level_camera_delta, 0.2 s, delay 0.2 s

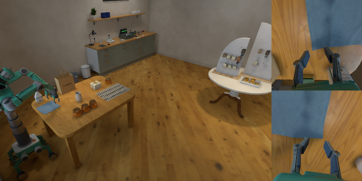R -1206 1446 2046, 0 100 -1, 65 0 76, 46. L -1374 1447 2170, 0 100 0, -48 0 -88, 45. Base. Camera 2291, 0 52 85, 100 1 0

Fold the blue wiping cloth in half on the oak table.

R497508520501487500500 L498508510500510500501 B500500500
